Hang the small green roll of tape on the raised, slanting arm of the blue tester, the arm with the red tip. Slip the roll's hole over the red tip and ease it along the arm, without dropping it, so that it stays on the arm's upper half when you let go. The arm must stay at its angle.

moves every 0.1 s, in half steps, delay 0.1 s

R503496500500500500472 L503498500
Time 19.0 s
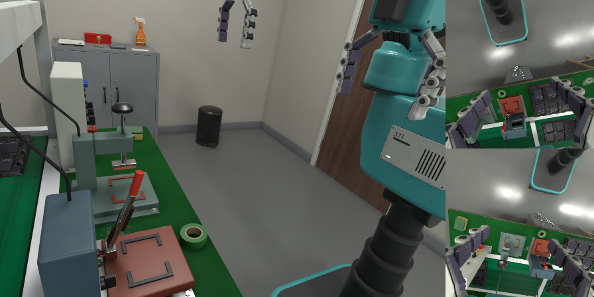C525 R509517436499600500542501409116e603409453 L563524355500600500542500409116e648407372

R502510489499500501500
R502534469499500504500
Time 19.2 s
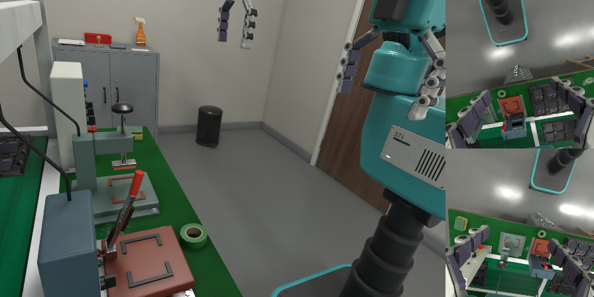C525 R509517436499600500541501409116e603409452 L563524355500600500542500409116e648407372

R500562445496500507500
R499584425496500510500
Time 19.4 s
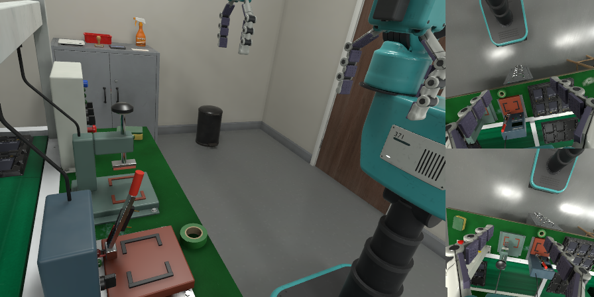C525 R509521433498600500542501409087e601410451 L563524356500600500542500409116e648407372

R500598415495500511500
R502604411493500513500
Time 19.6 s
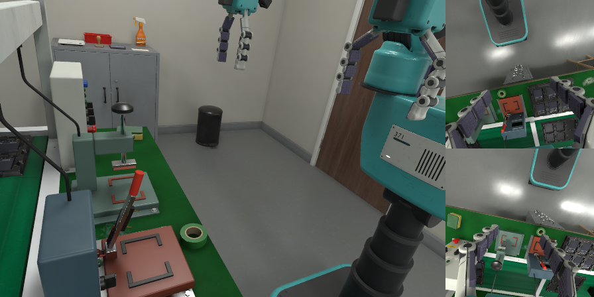C525 R508529426495600499541501409088e597412449 L563524355500600500542500409116e648407372

R502606411493500513500 L503496500
R503606412493500513500
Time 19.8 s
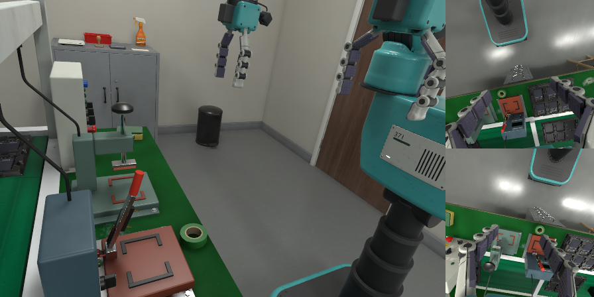C525 R508538419491600497541501409088e592415445 L563524355500600500542500409116e648407372

R500606412493500513500
R499608414493500513500
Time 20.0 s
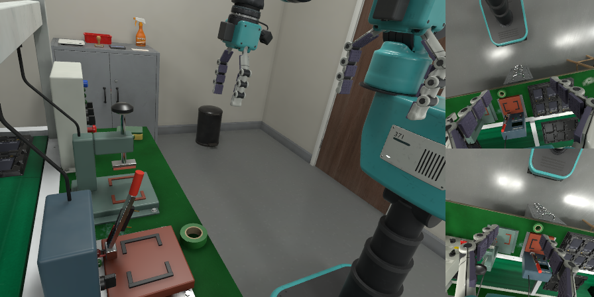C525 R508547412487599496541501409088e587418441 L563524355500600500542500409116e648407372

R496608414493500513500
R495608415493500513500
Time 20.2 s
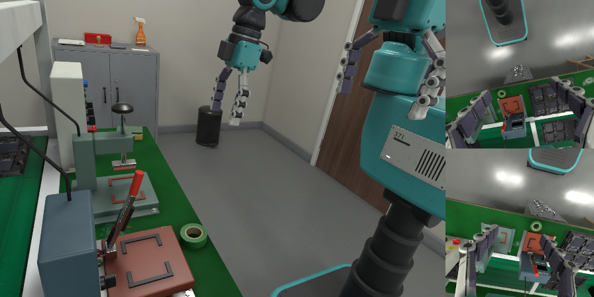C525 R507556405484598494541501409088e581423436 L563524355500600500542500409116e648407373

R493610417492500512500
R493612420493500510500
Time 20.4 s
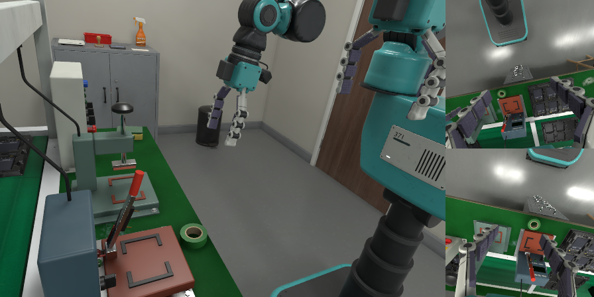C525 R507566398480598492541501409088e576430430 L563524355500600500542500409116e648407372

R491612422493500510500
R489614424495498511500
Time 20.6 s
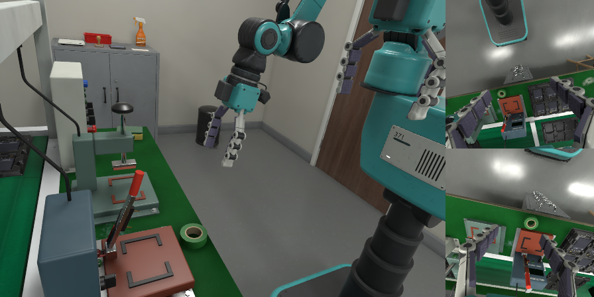C525 R506575391477597491541501409088e571437425 L563524355500600500542500409116e648407373

R488614428493498513500
R487612435493500513500
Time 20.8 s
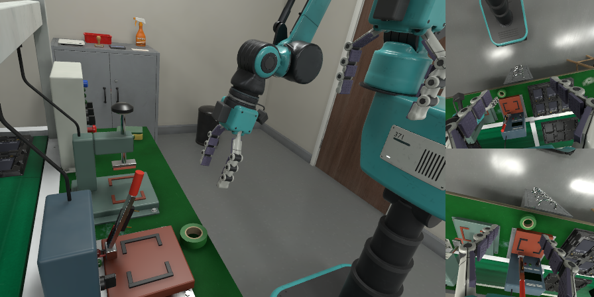C525 R504585385474596489541501409088e567446419 L563524355500600500542500409116e648407373

R486600445495500511500
R486584457495500509500
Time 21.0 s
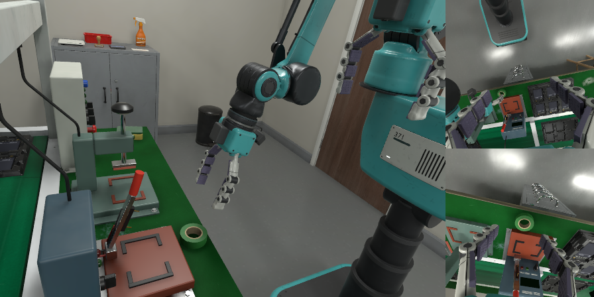C525 R503594380471595487541501409088e564454415 L563524355500600500542500409116e648407373

R491560472
R495532485497500503500
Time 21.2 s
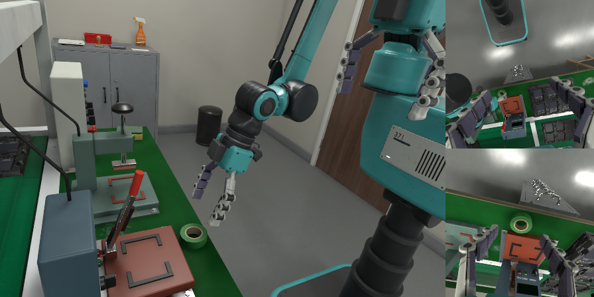C525 R502600377469594486541500409088e562461412 L563524355500600500542500409116e648407373

hold
hold
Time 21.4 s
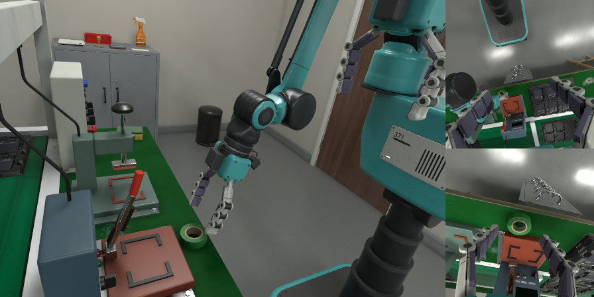C525 R502602376468594486541500409088e562462412 L563524355500600500542500409116e648407373

hold
hold
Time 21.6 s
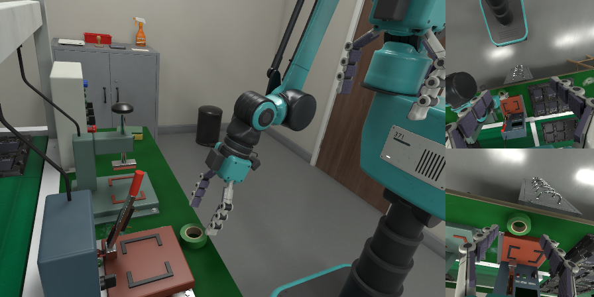C525 R502602376468594486541500409088e562462412 L563524355500600500542500409116e648407373

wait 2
R501494501
hold
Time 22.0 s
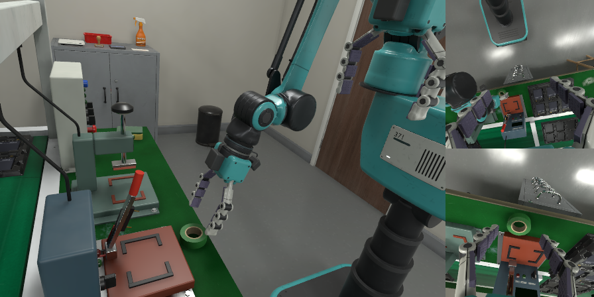C525 R502602376468594486541500409088e562462412 L563524355500600500542500409116e648407373

R501494501
hold
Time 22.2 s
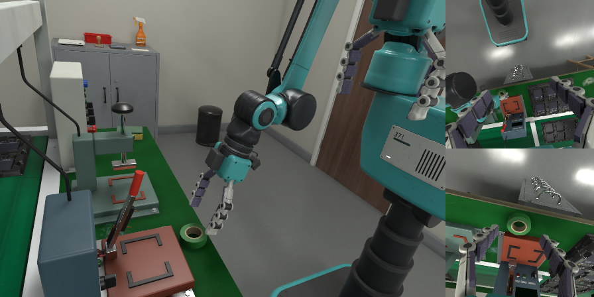C525 R502601376468594486541500409088e562462412 L563524355500600500542500409116e648407373

R501496501
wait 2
R497512500
R491528497
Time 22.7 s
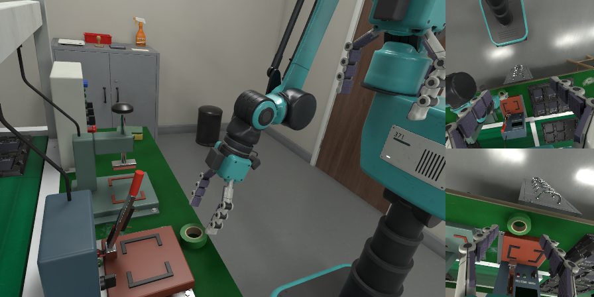C525 R502601376468594486541500409088e562462412 L563524355500600500542500409116e648407373

R486542495
R483548495
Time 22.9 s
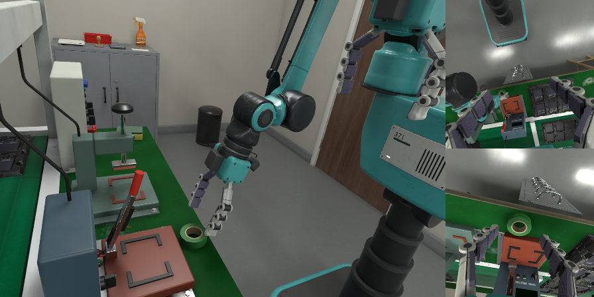C525 R501604376468594486541500409088e561466411 L563524355500600500542500409116e648407373

R484544496
R489536498
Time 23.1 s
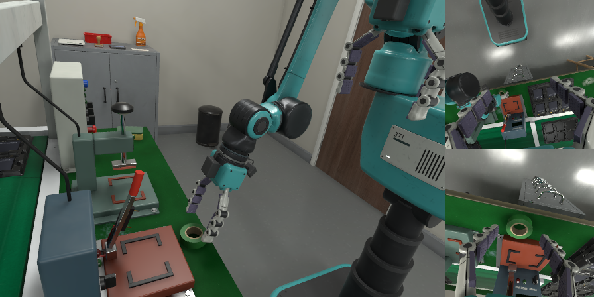C525 R499608376468594486541500409088e560470411 L563524355500600500542500409116e648407373

R493522499
R497510500
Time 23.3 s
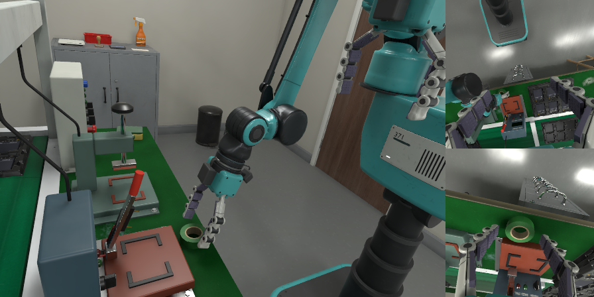C525 R498612375468594486541500409088e559473411 L563524355500600500542500409116e648407373

hold
hold
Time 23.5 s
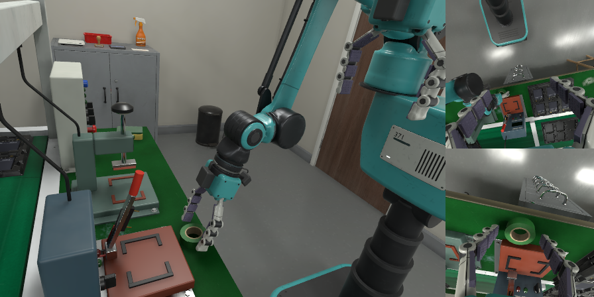C525 R498613375468594486541500409088e559473411 L563524355500600500542500409116e648407373

hold
R501496501500500500460
hold
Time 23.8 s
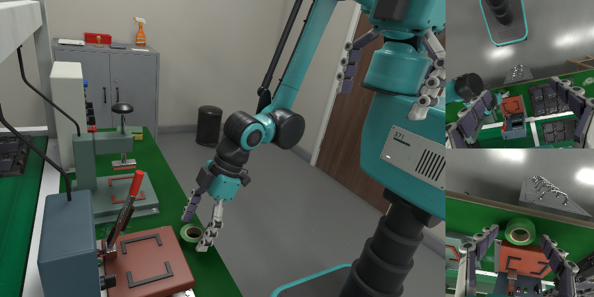C525 R498613375468594486541500409088e559473411 L563524355500600500542500409116e648407372

hold
hold
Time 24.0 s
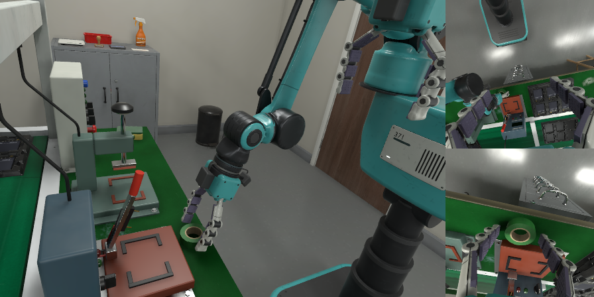C525 R498613375468594486541500409064e559473411 L563524355500600500542500409116e648407373

hold
hold
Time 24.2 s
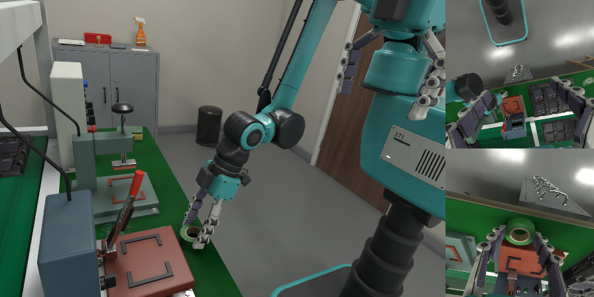C525 R498613375469594486541500409059e559473411 L563524355500600500542500409116e648407373

R501496501
R503484503
R500468506
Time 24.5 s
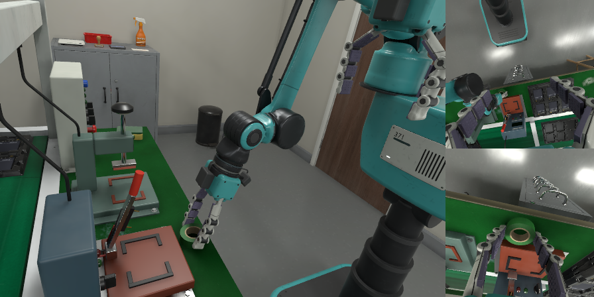C525 R498612375468594486541500409059e559473411 L563524355500600500542500409116e648407373

R500444508
R498428511
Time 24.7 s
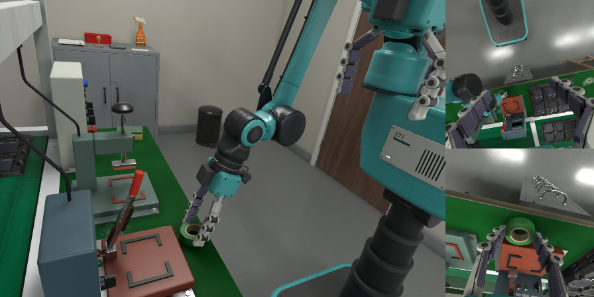C525 R498609376469594486541500409059e559470412 L563524355500600500542500409116e648407372

R498418511500500503500
R496422510499500504500
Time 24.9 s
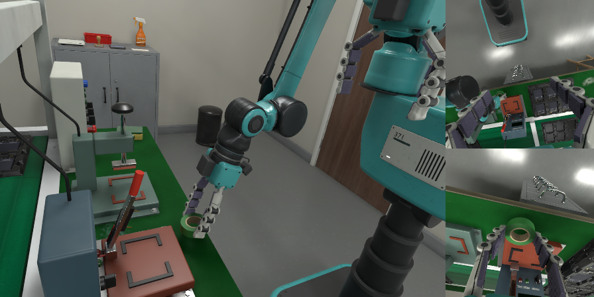C525 R497603377468594486541500409059e560464413 L563524355500600500542500409116e648407372

R497444506
hold
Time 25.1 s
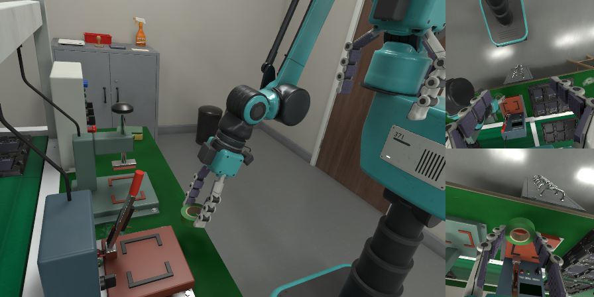C525 R497597378467593486541500409059e562459414 L563524355500600500542500409116e648407373

hold
hold
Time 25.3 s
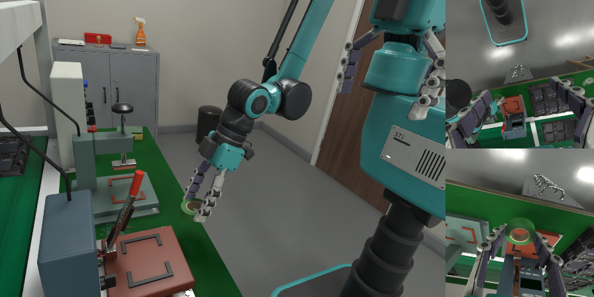C525 R497596378467593486541500409059e562458415 L563524355500600500542500409116e648407372

hold
hold
R497460503499500501500
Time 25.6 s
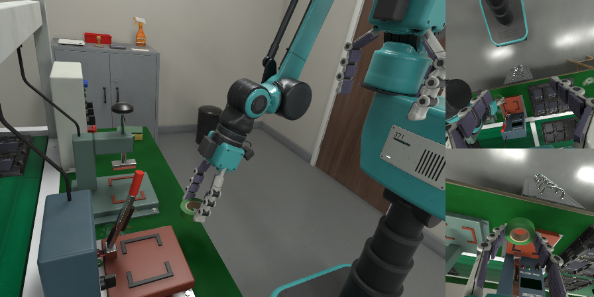C525 R497596378467593485541500409059e562458414 L563524355500600500542500409116e648407373

R489422503499500504500
R479386502497500506500
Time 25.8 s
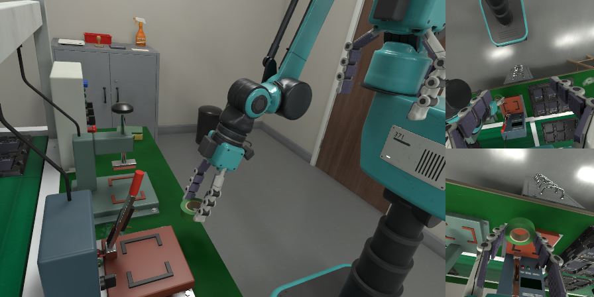C525 R496594378467593485541500409059e563455416 L563524355500600500542500409116e648407372

R472372495496500507500
R461368486495500509500
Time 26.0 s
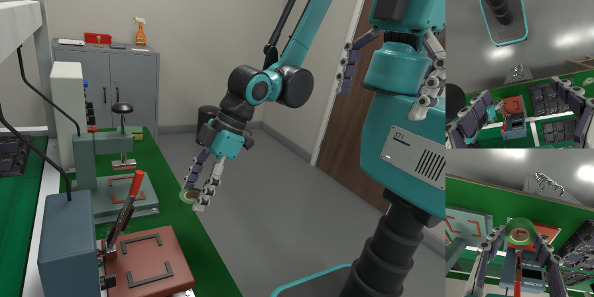C525 R495584378466593485541500409059e567447418 L563524355500600500542500409116e648407372

R450370475496500510500
R438380461496500510500
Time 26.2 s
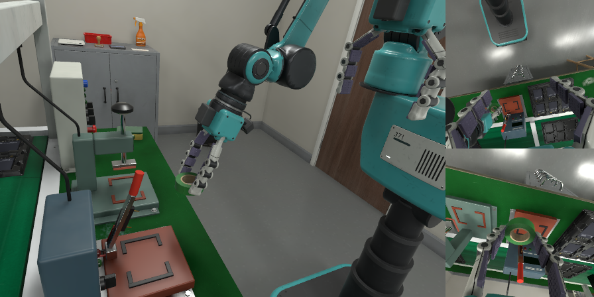C525 R491574377464592484541500409059e570441421 L563524355500600500542500409116e648407372

R429392447496500510500
R422412434496500510500
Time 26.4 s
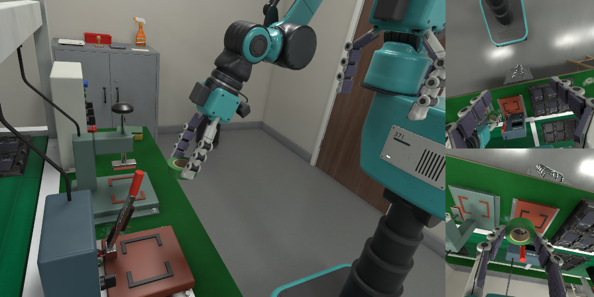C525 R486565373462591483541500409059e572438422 L563524355500600500542500409116e648407372

R417432425495500509500
R426454427496500507500
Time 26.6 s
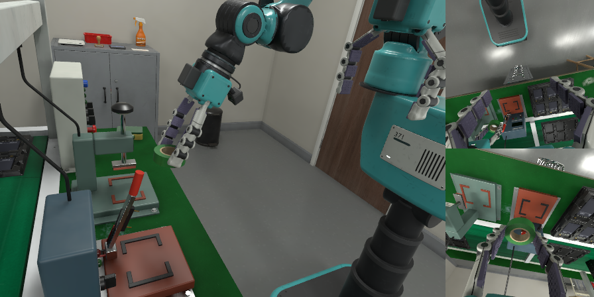C525 R480558368460590482541501409059e573438421 L563524355500600500542500409116e648407372

R439472437496500507500
R462484459
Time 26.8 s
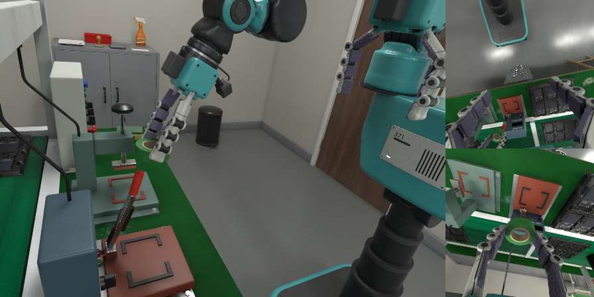C525 R474554362459589482541500409059e571440419 L563524355500600500542500409116e648407373

hold
R496494493
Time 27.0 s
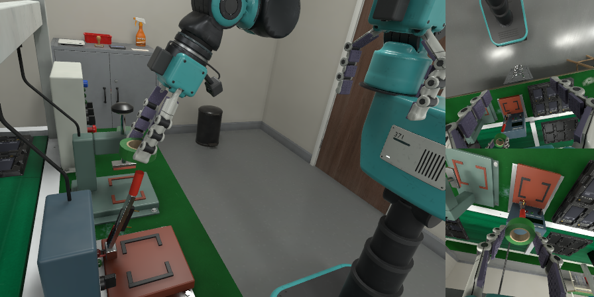C525 R470553359457588481541501409059e571442418 L563524355500600500542500409116e648407373

hold
hold
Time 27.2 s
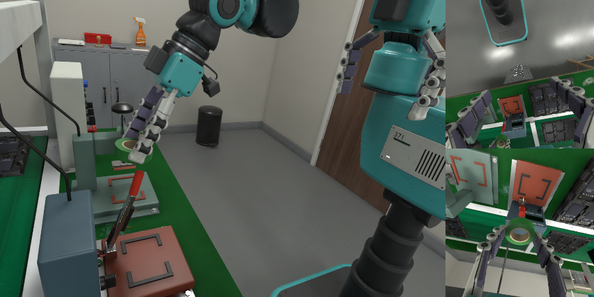C525 R470553358457588481541500409059e571442418 L563524355500600500542500409116e648407373

hold
R509514505
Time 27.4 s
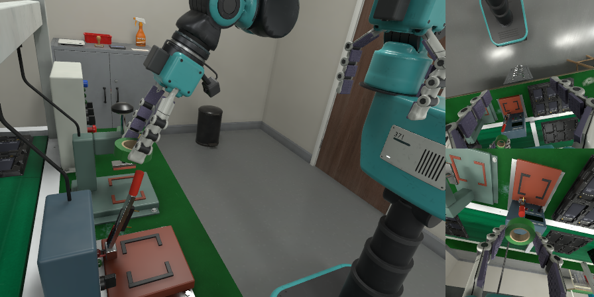C525 R470553358457588481541500409059e571442418 L563524355500600500542500409116e648407373

R516532512
R515552514
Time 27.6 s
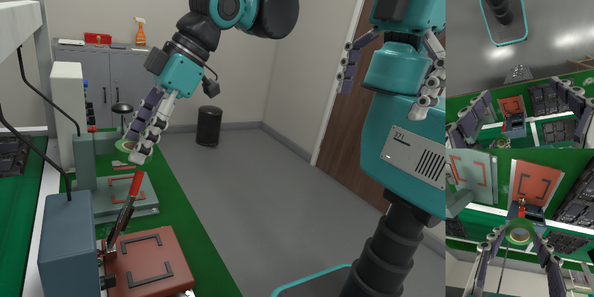C525 R471555359457588481541500409059e570443418 L563524355500600500542500409116e648407373

R507564510500500497500
R496570502503500494500
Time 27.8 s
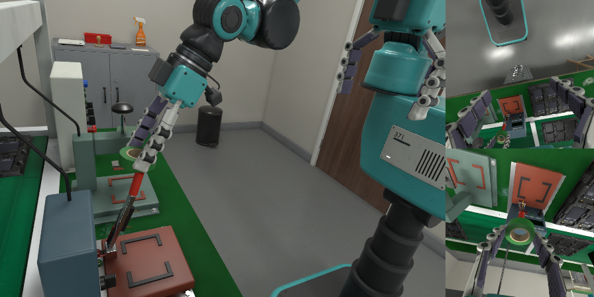C525 R472560360457588481541500409059e569445417 L563524355500600500542500409116e648407373

R487574496505500489500
R483570492507500487500
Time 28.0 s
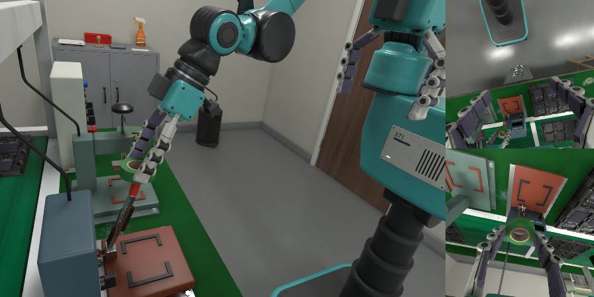C525 R471567360459589482541500409059e566450416 L563524355500600500542500409116e648407373

R483568492507500484500
R484562491508500483500
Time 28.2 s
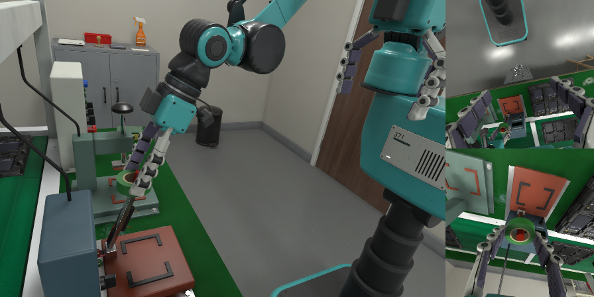C525 R469573359463591483541500409059e564456414 L563524355500600500542500409116e648407373

R486554492508500483500
R486546492507500484500
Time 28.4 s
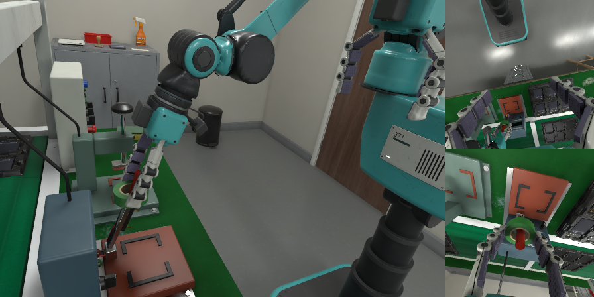C525 R467578358467593486541500409059e561462413 L563524355500600500542500409116e648407373

R489536495507500487500
R493522496
